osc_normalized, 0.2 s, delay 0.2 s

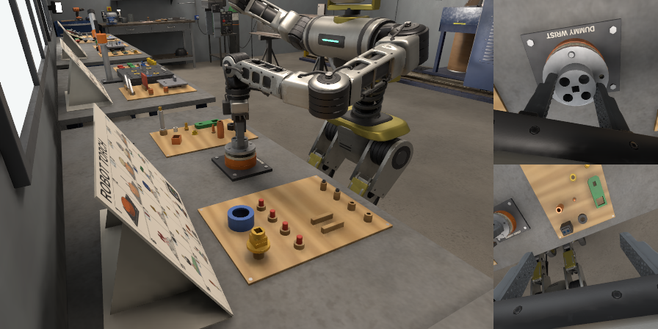R 368 -292 1141, 0 0 -100, -17 -99 0, 110. L 420 -2 871, -1 0 -100, 37 93 0, 49. Base. Camera 814 836 1236, -40 -81 -44, -89 45 -2

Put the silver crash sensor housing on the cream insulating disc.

[0.000, 0.000, 0.000, 0.000, 0.000, 0.000, -1.00, 0.000, 0.000, -0.025, 0.000, 0.000, 0.000, 0.29, 0.000, 0.000, 0.000]
